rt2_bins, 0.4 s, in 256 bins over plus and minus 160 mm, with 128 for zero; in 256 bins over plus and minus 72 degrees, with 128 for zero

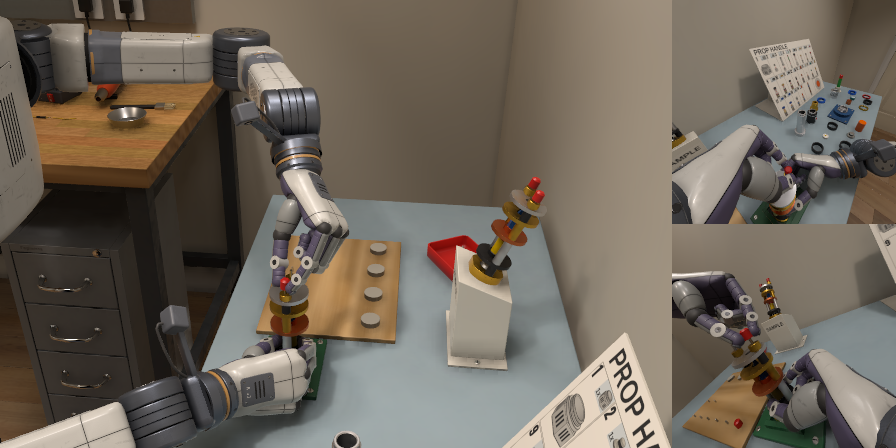R 539 -107 864, 5 93 -36, 99 -1 12, 8, tips 22 30 124, 17 63 125, 6 43 72, -10 40 65, -21 39 58. L 540 -116 975, -31 -47 -82, -84 55 1, 0, tips 15 -35 124, 16 -57 126, 7 -44 65, -10 -42 58, -22 -41 52. Base. Camera 677 -840 1475, -9 86 -50, 99 11 1

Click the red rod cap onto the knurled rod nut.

0 128 128 128 128 128 128 233 128 128 128 128 128 128 128 128 128 128 128 128 128 128 128 128 128 127 128 128 128 254 128 128 128 128 128 128 128 128 128 128 128 128 128 128 128 128 128 128
